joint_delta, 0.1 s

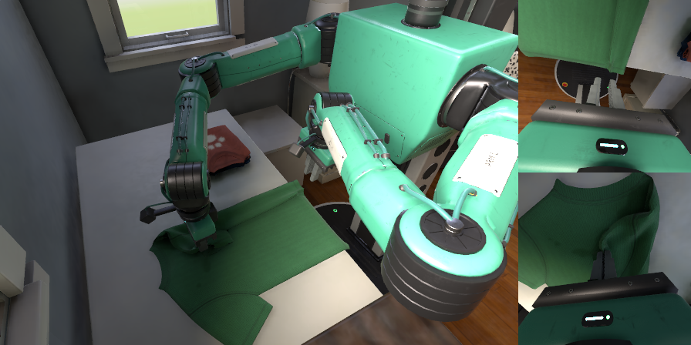R joints 81 13 -92 80 82 -84 67, 626 9 26, 0 0 -100, 0 -100 0, 2. L joints 91 21 -95 137 83 -77 117, 306 2 106, -1 -16 -99, 0 -99 16, 16. Torso joints 534. Base. Camera 711 434 628, -37 -64 -67, -87 50 0

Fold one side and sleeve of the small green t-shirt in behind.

R501499502498502497512503 B500500500
